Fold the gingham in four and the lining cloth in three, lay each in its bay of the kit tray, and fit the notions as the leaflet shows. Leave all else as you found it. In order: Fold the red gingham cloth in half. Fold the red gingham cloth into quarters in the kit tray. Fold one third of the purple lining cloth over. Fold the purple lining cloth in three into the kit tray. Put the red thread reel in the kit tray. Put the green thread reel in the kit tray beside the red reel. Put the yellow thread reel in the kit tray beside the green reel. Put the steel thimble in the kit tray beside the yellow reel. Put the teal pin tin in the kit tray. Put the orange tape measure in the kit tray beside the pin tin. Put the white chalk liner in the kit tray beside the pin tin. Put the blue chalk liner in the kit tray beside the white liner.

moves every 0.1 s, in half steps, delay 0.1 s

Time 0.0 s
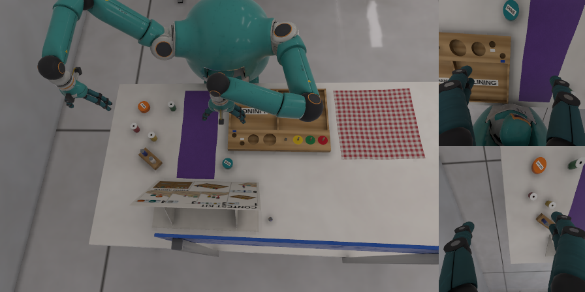C569 R354740382500600500600500496126t500425646i512574647m488574647e364684456 L479761374500600500400500504126t500575645i512426647m488426647e549724362

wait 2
B499503500
B498506500
B497508500
B496510500
B495513500
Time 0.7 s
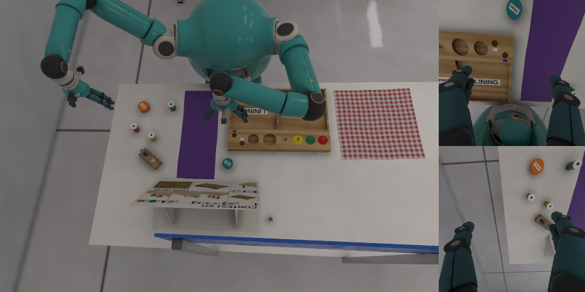C569 R357740383500600500600500496126t500425646i512574647m488574647e366684457 L481761375500600500400500504126t500575645i512426647m488426647e552724363

B494516500
B494518500
B493520500
B492522500
B491525500
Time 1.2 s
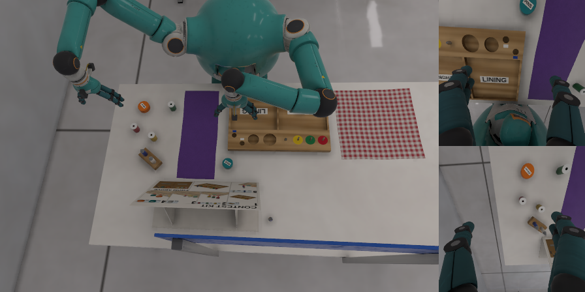C569 R367741386500600500600500496126t500425646i512574647m488574647e375684460 L491761378500600500400500504126t500575645i512426647m488426647e561724366

B490527500
B489529500
B489530500
B489531500
B488533500
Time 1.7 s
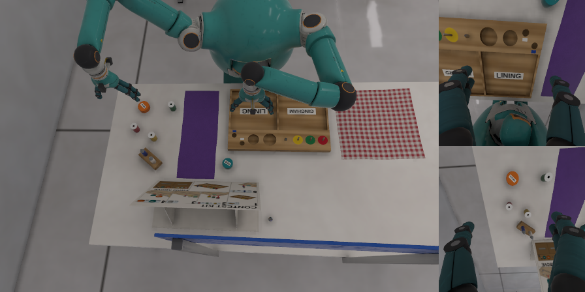C569 R383740391500600500600500496126t500425646i512574647m488574647e390684465 L507761383500600500400500504126t500575645i512426647m488426647e576724371

B487535500
B487536500
B487537500
B486538500
B486538500
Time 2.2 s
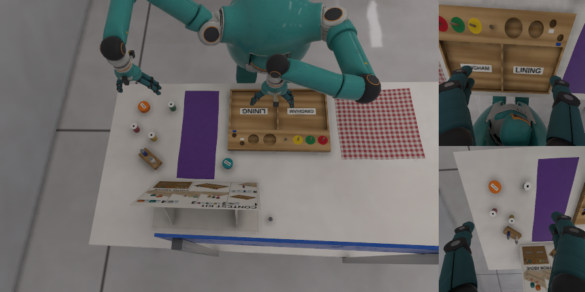C569 R403741397500600500600500496126t500425646i512574647m488574647e410684471 L527761389500600500400500504126t500575645i512426647m488426647e596724377

B486539500
B485540500
B486539500
B486539500
B486539500
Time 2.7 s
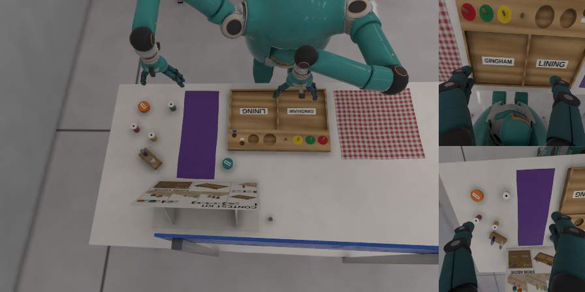C569 R425740404500600500600500496126t500425646i512574647m488574647e432684478 L549761396500600500400500504126t500575645i512426647m488426647e618724384

B485539500
B486539500
B486538500
B487537500
B487536500
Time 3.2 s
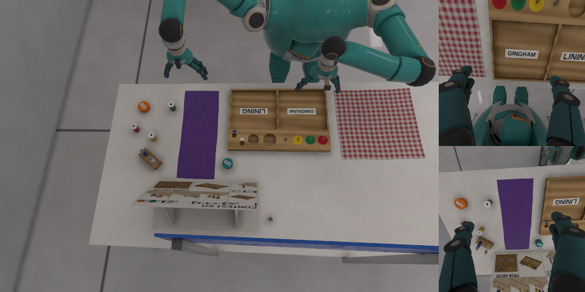C569 R447740411500600500600500496126t500425646i512574647m488574647e454684485 L571761403500600500400500504126t500575645i512426647m488426647e639724391

B487534500
B488533500
B489532500
B489530500
B490528500
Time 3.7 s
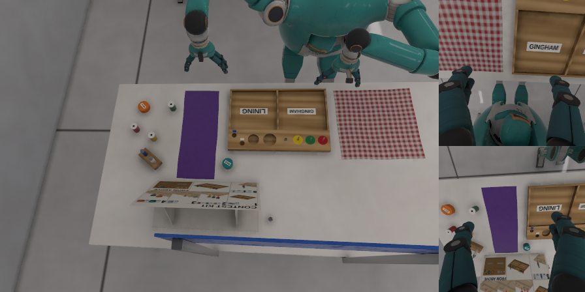C569 R465740417500600500600500496126t500425646i512574647m488574647e473684491 L590761409500600500400500504126t500575645i512426647m488426647e658724397

B491526500
B491524499
B491522500
B493520500
B494518500
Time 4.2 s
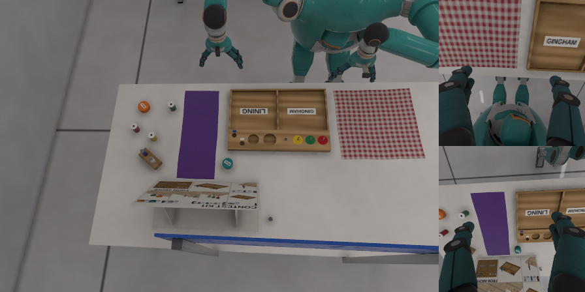C569 R479740421500600500600500496126t500425646i512574647m488574647e487684495 L603761413500600500400500504126t500575645i512426647m488426647e673724401

B494515500
B495513500
B496510500
B497508500
B499505500
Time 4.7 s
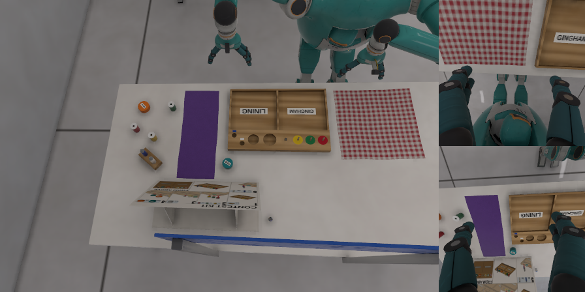C569 R486740424500600500600500496126t500425646i512574647m488574647e495684498 L611761416500600500400500505126t500575645i512426647m488426647e681724404

hold
hold
hold
hold
hold
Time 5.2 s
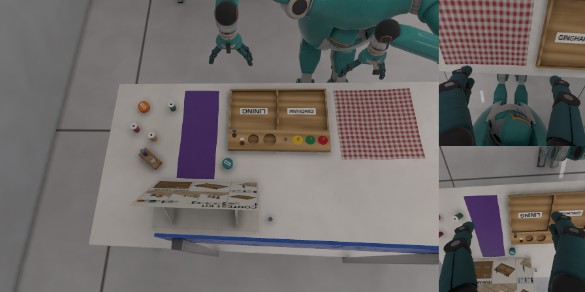C569 R487741424500600500600500496126t500425646i512574647m488574647e496684498 L611761415500600500400500505126t500575645i512426647m488426647e682724404

hold
hold
hold
Re482518502
Re466536501
Re464540499
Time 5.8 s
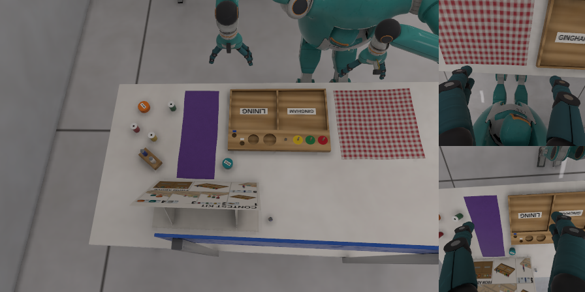C569 R487740424500600500600500496126t500425646i512574647m488574647e495686498 L611761415500600500400500505126t500575645i512426647m488426647e682724404

Re468538497
Re469538495
Re471538493
R504502500t500504500i500496500m500496500e477534492 L502500498t500496500i500504500m500504500
R522514498t500512500i500488500m500488500 L505502484t500488500i500512500m500512500e512490503
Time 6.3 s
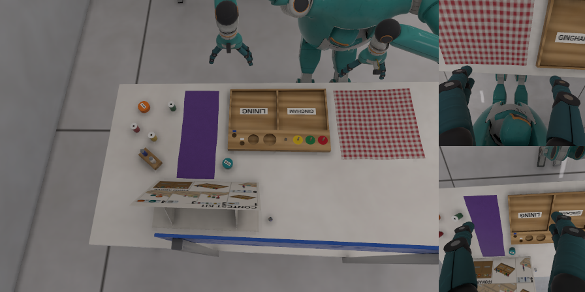C569 R487740424500600500600500496126t500425646i512574647m488574647e486696497 L611761415500600500400500505126t500575645i512426647m488426647e682724404

R544524498 L511502467t500488500i500512500m500512500e523474508
R562536496t500510499i500490499m500490499 L518500452t500490500i500511500m500511500e531468511
R574544495t500507499i500490499m500490499e493504489 L523500444t500493500i500511500m500511500
R580550497t500506500i500489500m500489500 L525502440500498500500t500494500i500511500m500511500e527498506
R580546497500498498500t500506500i500488500m500488500 L523502440t500495500i500511500m500511500
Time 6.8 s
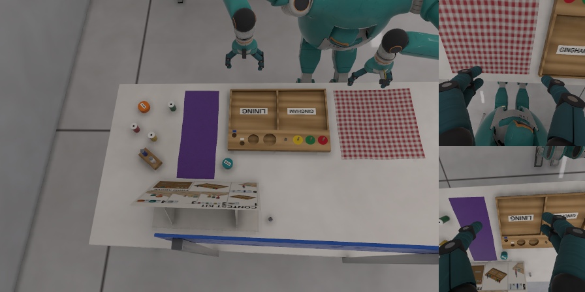C569 R502750423499600500600501496098t500441645i512556646m488556646e484699495 L616762404500600500400500504098t500559646i512444647m488444647e688719406

R582540495t500506500i500487500m500487500 L521498440t500494500i500511500m500511500
R588542496t500508500i500488500m500488500 L519504444t500493500i500511500m500511500e512494505
R588540496t500508500i500488500m500488500 L519502446t500492500i500511500m500511500e511482507
R586536496t500509500i500488500m500488500e472616390 L519500446t500491500i500512500m500512500
R588530494500498500500t500509500i500495500m500495500e491616374 L517500448t500491500i500510500m500510500
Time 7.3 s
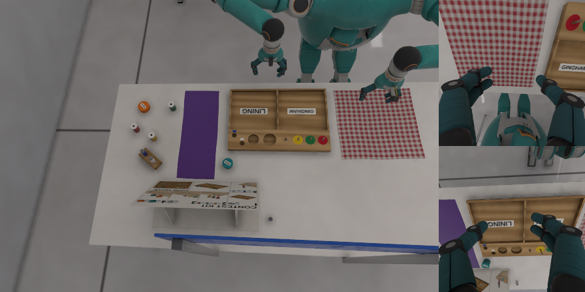C569 R525761423500600500600500496070t500451646i512538647m488538647e478711481 L622762388500600500400500504072t500549646i512460647m488460647e692718407

R594526491500498500500t500509500i500495500m500495500e515576380 L516502450500498500500t500491500i500505500m500505500
R596522493t500510500i500497500m500497500e533534395 L516504454t500491500i500504500m500504500
R596516497t500503500 L514502459i500501500m500501500
R596514495t500513498i500488498m500488498e550492411 L512504461t500493498i500508498m500508498e498502496
R592512494t500505500i500499500m500499500e552468427 L512506461t500497500i500501500m500501500e498502496
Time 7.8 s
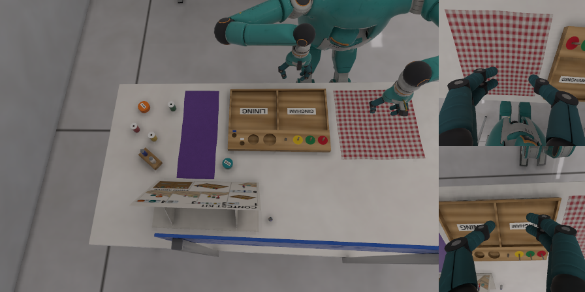C569 R551767421499600500600501497052t500463646i512531647m488531647e483730449 L626762376500600501400500503052t500537646i512468647m488468647e692719407

R574506493500498498500t500502500i500499500m500499500 L511504469t500493499i500504499m500504499
R554506497t500499501i500505501m500505501e532434479 L508506479t500498501i500497501m500497501e500502498
R544504498e529390505 L507502483498498500500i500498500m500498500
R544500498e535388509 L507502485
R550502497i500501500m500501500e550396501 L509504483
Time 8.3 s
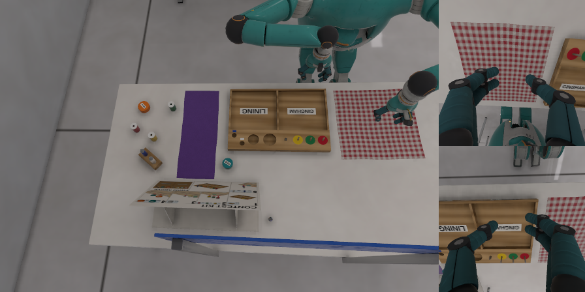C569 R569769420499600500600501498046t500468646i512531647m488531647e495715437 L628764368500600500400500502045t500532646i512470647m488470647e691720407

R556504497e564400498 L508504479
R560504497e576408495 L508508477
R570504496e592414492 L510510475
R584502496e610420492 L511510471t500500499
R592502498e616436491 L511514471
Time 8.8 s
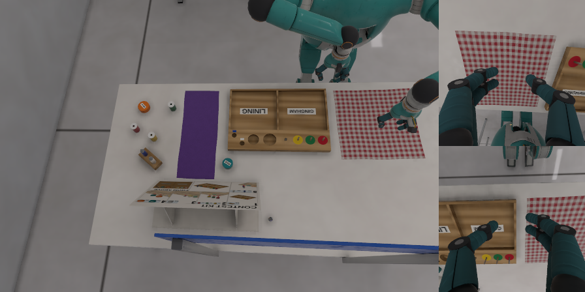C569 R586770419500600500600500498046t500468646i512531647m488531647e515688436 L631765362500600500400500502046t500533646i512469646m488469646e690721406

R594500497e612454492 L511512469
R592500496e604470491 L507510471
R594502495500498500500e600484491 L506514473500498500500
R594502497e598492493 L506512475
R595502501 L508514477
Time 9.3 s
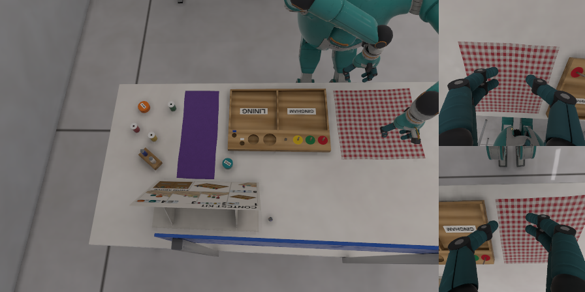C569 R612771418499600500600501499046t500468646i512531647m488531647e546677433 L633769354500600501400500501046t500532645i512469646m488469646e687723405

R590502500e584504496 L506512481
R578502499 L505514486
R560500497 L503510490
R542502498 L501506494
R524502500 L502502498
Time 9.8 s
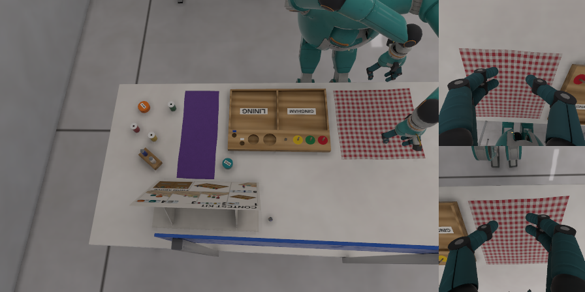C569 R633771418499600500600501499046t500468646i512531647m488531647e567679432 L635772350500600500400500501046t500532645i512469646m488469646e685725404

R510500499
L500500500
hold
hold
R500512500 L500510500
R500528498 L498524500
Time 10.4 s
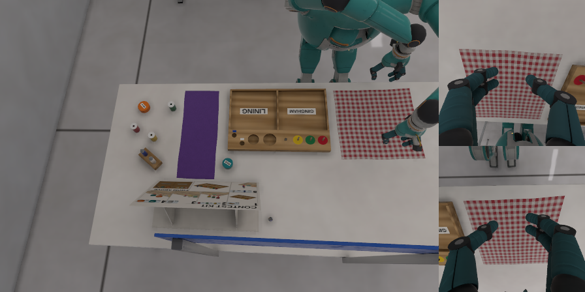C569 R636771418500600500600500499046t500468646i512531647m488531647e570680432 L635772350500600500400500501046t500532645i512469646m488469646e685725404

R500540496e518508496 L500540498
R502548496 L500548496
R502554498e526512498 L500552498
R500556498 L500554498
R502554496e526516498 L500554498
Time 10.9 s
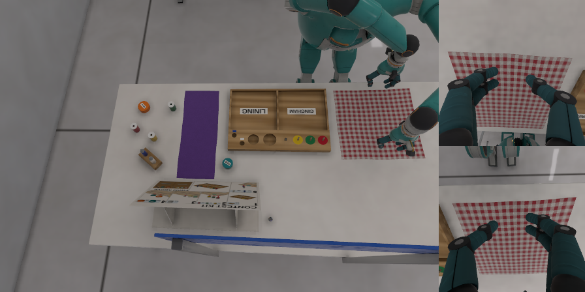C569 R636784417499600500600501499046t500468646i512531647m488531647e575683431 L635784349500600500400500501046t500532645i512469646m488469646e685730404

R502554496 L500554498
R502548498e526516498 L500550500
R500544500 L500542498
R500534500 L500534498500502500500
R500524500 L500524500
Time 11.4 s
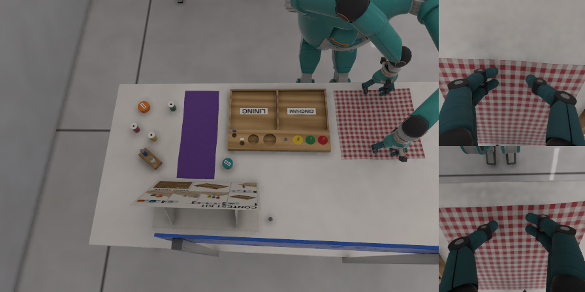C569 R636797417499600500600501499046t500468646i512531647m488531647e582688430 L635798349500600501400500501046t500532645i512469646m488469646e686737403

R500512498 L500512500
L502506500
hold
hold
R500504500 L500500500
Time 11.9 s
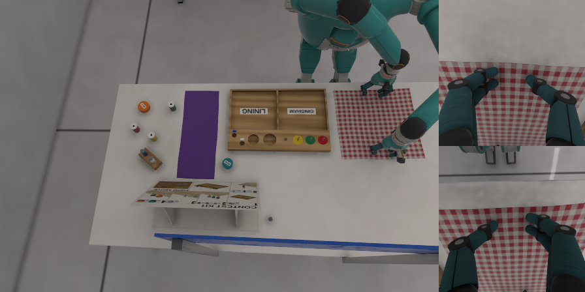C569 R636800416500600500600500499046t500468646i512531647m488531647e584689429 L635800349500600500400500502046t500532645i512469646m488469646e686739403

R500506500 L500504500
R500508500500502500500 L500506500
R500508500e506500503 L500506500
R498508500500500500500
hold
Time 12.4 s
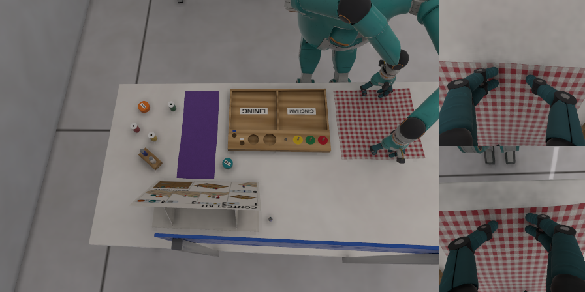C569 R636801417500600500600500498046t500468646i512530646m488530646e584690429 L635801349500600500400500502046t500532645i512469646m488469646e686739403

hold
Rt500501500m500499500 Lt500496501i500504501m500504501
Rt500514496i500490498m500490498
Rt500526491i500481495m500481495 Lt500496500m500504500
Rt500533486i500474492m500474492 Lt500487497i500510498m500510498
Rt500521492i500481495m500481495 Lt500477492i500518495m500518495
R500500498t500481508i500512505m500513505
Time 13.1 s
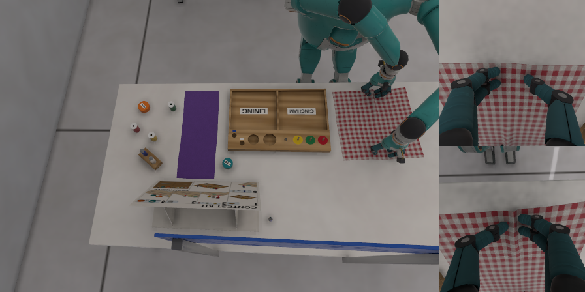C569 R636801417500600500600500499006t500491638i512514642m488514642e585690429 L635801349500600500400500502035t500527645i512474646m488474646e686739403

Rt500475511 Lt500491497i500509498m500509498
Rt500477508i500517505m500517505 Lt500501502i500502501m500502501
Ri500512502m500512502 Lt500505504i500498502m500498502
Rt500492502i500511502m500510502 Lt500505504i500497502m500497502
Rt500492502i500510502m500510502 Lt500504503i500497502
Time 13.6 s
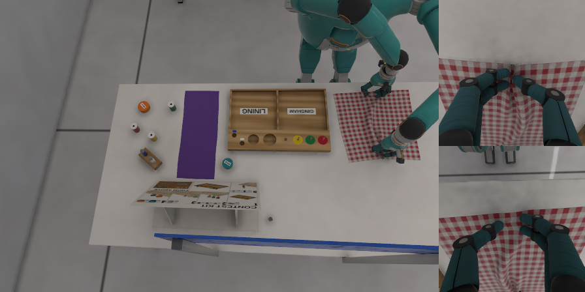C569 R636801416500600500600500498027t500477644i512521645m488522646e584690429 L635801349500600500400500502006t500511641i512488644m488488644e686740403

Ri500509502 Lt500503502m500497502
Rt500493502i500509502m500508502 L502502500
Ri500509502 Lt500503501
Rt500493502
Rt500492501m500507501 Lt500502501i500498501
hold
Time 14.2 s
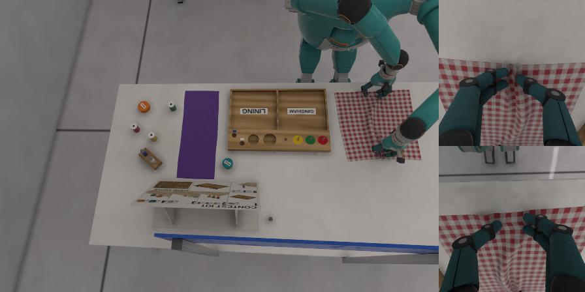C569 R636801416500600500600500499035t500474645i512527646m488526647e584690429 L635801349500600500400500502013t500515644i512486645m488486645e686739403

Lt500502501
hold
Rm500505501 Li500498501m500498501
Lt500504501i500496501m500496501
Rt500497501i500505502m500504502 Lt500506501i500494501m500494501
Rt500498501 Lt500507501i500493501m500493501
Rm500503501 Lt500506501i500493501m500494501
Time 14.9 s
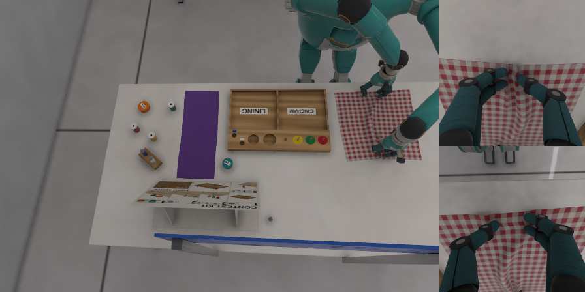C569 R636800416500600500600500499041t500470646i512528647m488528647e584689429 L635801349500600500400500502018t500518645i512484646m488483646e686739403

Ri500504501 Lt500505501i500494501m500494501
Rt500499500m500503501
Lt500503500i500496500
Rm500502501
Rt500499500
Rt500500499i500503501 Lm500499500
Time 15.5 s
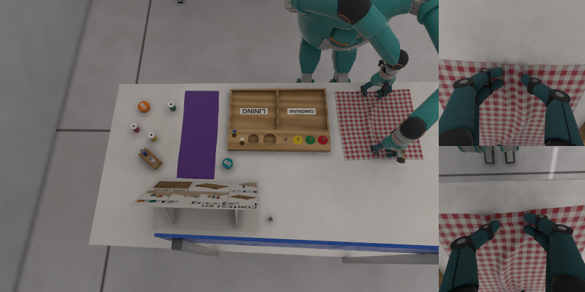C569 R636800416501600500600499499040t500471646i512528647m488528647e584689429 L635800349500600500400500502031t500525645i512476646m488478646e686739403

Lt500495499i500504499m500503499
Rt500501500m500502500 Lt500489497i500508498m500508498
Rm500501500 Lt500484495i500512497m500512497
Ri500502500 Lt500489496m500509498
Rt500501500 Lt500496500i500504500m500504500
Lt500501502
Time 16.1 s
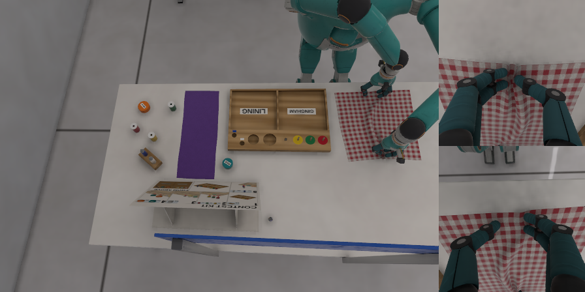C569 R636800416501600500600499499039t500472646i512528647m488528647e584689429 L635801349500600500400500502007t500511641i512486644m488488644e686740403

Lt500503503i500498502m500499502
Rm500500501 Lt500503502
Rt500501500i500501501
Lt500502501i500499501m500498501
Lt500502501
Li500499501
Lt500502501
Ri500501501
Lt500502501
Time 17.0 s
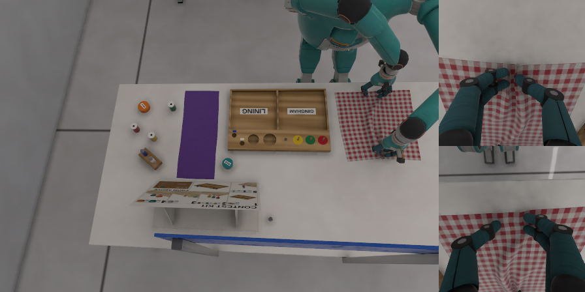C569 R636800416501600500600499499037t500473645i512527647m488527647e584689429 L635801349500600500400500502010t500514644i512486646m488487646e686739403

Rm500499500
hold
Lt500502501
Ri500500501
hold
Lm500499501
hold
Ri500501500
hold
hold
hold
Ri500500501
hold
Rt500499500
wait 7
Ri500499500
hold
Rm500501500
hold
Rt500501500
hold
hold
Lt500494498i500505499m500505499
R496506500 Lt500483493i500513496m500513495
R496504500 Lt500474485i500521490m500521490
Lt500475484i500521489m500521489
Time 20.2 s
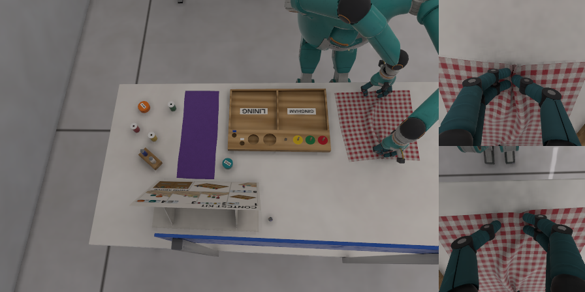C569 R636801416501600500600499498037t500473645i512526646m488527646e584690429 L635801349500600500400500502000t500505641i512493644m488493644e686739403

Lt500478486i500518491
Ri500501500 Lt500479487m500518491
hold
Rm500499501
Ri500500501 Li500518491m500518490
Lt500479486
hold
R498504500 Lt500478486m500519490
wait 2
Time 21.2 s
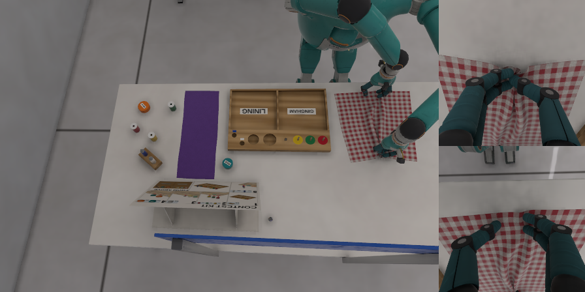C569 R636800416500600500600500499036t500473645i512526647m488526647e584689429 L635801349500600500400500502000t500504641i512495644m488495644e686739403

hold
hold
R498502500
Ri500501500
Rm500500499
R500500500
Ri500500499
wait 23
R500498500t500493500i500506500m500507500
R500496498
R502496496
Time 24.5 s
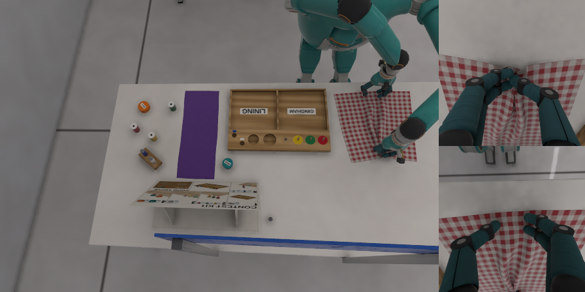C569 R636800416500600500600500499042t500470645i512529646m488529646e584689429 L635801349500600500400500502000t500504641i512495644m488495644e686739403

R501500494
R502504496
R500506498
hold
R500504500
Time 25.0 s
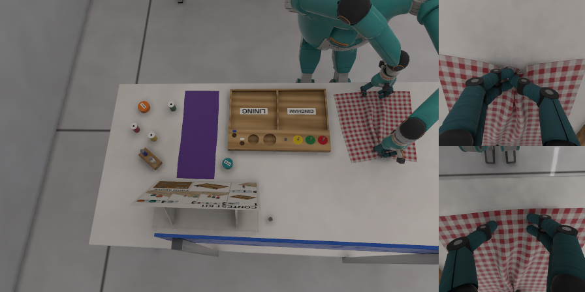C569 R636800415500600500600500498049t500466645i512533646m488533646e584690429 L635801349500600500400500502000t500504641i512495644m488495644e686739403

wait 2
Rt500504500i500497501m500497501
Rt500505500i500496500m500496500
Rm500496500
R498502500t500505500i500495500m500495500
Rt500505500m500496500
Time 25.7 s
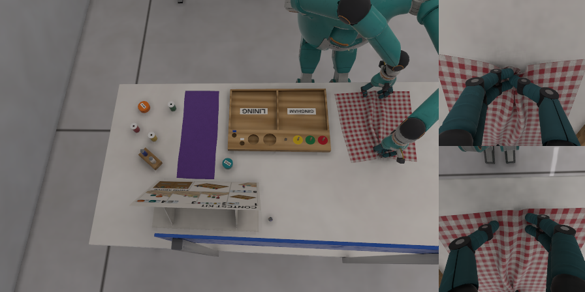C569 R636801415500600500600500499043t500470645i512530646m488530646e584690429 L635801349500600500400500502000t500504641i512495644m488495644e686739403

Rt500505500i500496500m500496500
Rt500505500i500496500m500496500
Rt500505500i500496500m500496500
Rt500505500i500496500m500496500
Rt500505500i500496500m500496500
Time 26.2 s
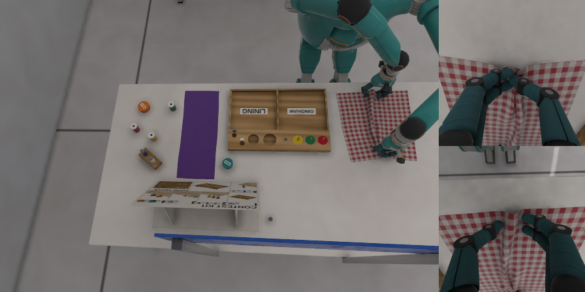C569 R636801415500600500600500498030t500477645i512524646m488524646e584690429 L635801349500600500400500502000t500504641i512495644m488495644e686739403

Rt500505500i500496500m500496500
Rt500505500i500496500m500496500
Rt500504500i500496500m500496500
Rt500504500i500496500m500496500
Rt500504500i500496500m500496500
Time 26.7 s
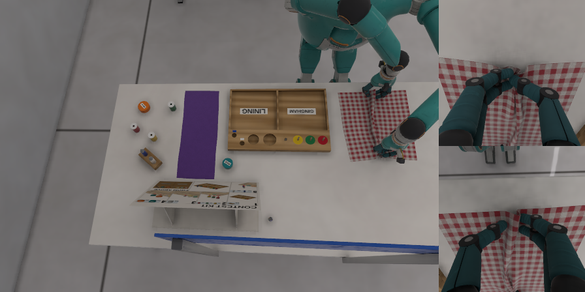C569 R636801415500600500600500499017t500484645i512519646m488519646e584690429 L635801349500600500400500502000t500504641i512495644m488495644e686739403

Rt500504500i500496500m500496500
Rt500504500i500496500m500496500
Rt500504500i500496500m500496500
Rt500504500i500496500m500496500
Rt500504500i500496500m500496500
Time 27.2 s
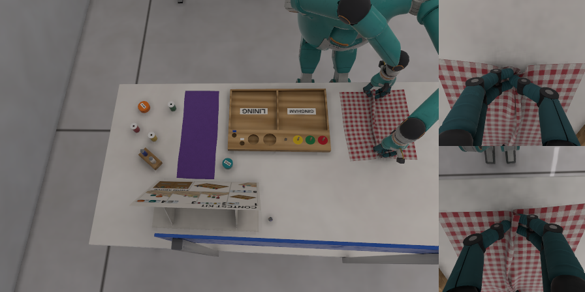C569 R636801415500600500600500499006t500490645i512513646m488513646e584690429 L635801349500600500400500502000t500504641i512495644m488495644e686739403

Rt500504500i500496500m500496500
Rt500504500i500496500m500496500
Rt500504500i500496500m500496500
Rt500504500i500495500m500495500
Rt500499500m500495500
Rt500500499i500494499m500494499
Rt500500499i500493499m500493499
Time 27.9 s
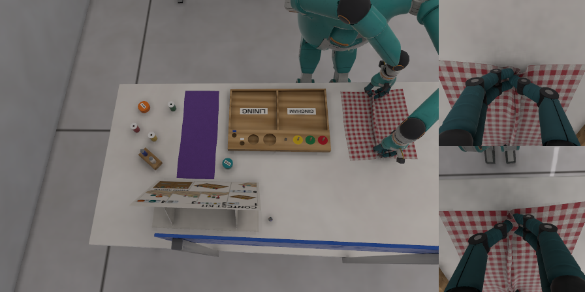C569 R636800415500600500600500499000t500493646i512508647m488508648e584690429 L635801349500600500400500502000t500504641i512495644m488495644e686739403

Ri500493499m500493499
Rt500503499i500498499m500497499
Rt500508497i500495497m500495497
Rt500511495i500493496m500493496
hold
Rt500510496
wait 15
L500496500
L500492500
